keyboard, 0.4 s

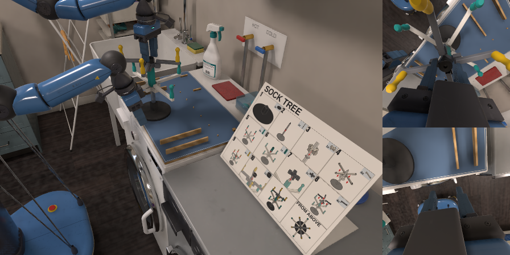R -177 596 816, 23 97 12, 45 0 -89, 44. L -154 455 1011, 0 100 0, 51 0 86, 39. Base. Camera 1570, 0 62 79, 100 0 0

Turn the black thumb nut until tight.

L> a1 r1 q13 x39
